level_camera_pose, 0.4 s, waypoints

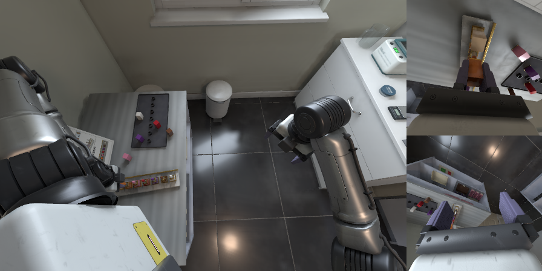R 241 474 172, 0 100 0, 65 0 -76, 94. L -356 728 99, 0 100 0, -15 0 99, 24. Base. Camera 855, 0 92 40, 100 0 0
R560618293500600500565500424094 L411682275500600500485500599024 B500500500

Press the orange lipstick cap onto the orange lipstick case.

L411683275500600500485500599016
